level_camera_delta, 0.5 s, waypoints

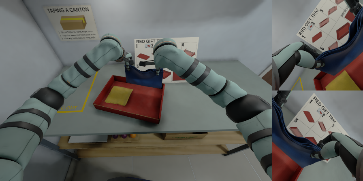R 104 330 436, 3 99 12, 22 -13 97, 1, tips 13 30 106, 20 42 106, 2 44 106. L -47 330 479, 4 99 12, -32 12 -94, 0, tips 14 -30 106, 20 -43 106, 3 -44 107. Base. Head 8 36. Camera 1311, -2 73 68, 100 3 0

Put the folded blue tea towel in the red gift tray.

R514564550493500501499t502525490i496486493m502492496 L515564549494500502499t501476491i496514494m501510495 B500500500
